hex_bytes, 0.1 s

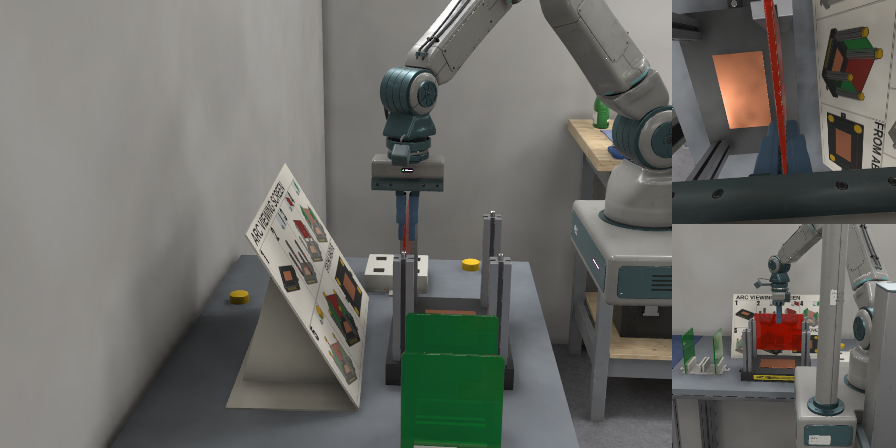R 106 419 1302, 0 100 0, -99 -1 12, 5. Base. Camera 619, 0 30 96, 100 2 0

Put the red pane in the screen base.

800801820800800800FFF800800800
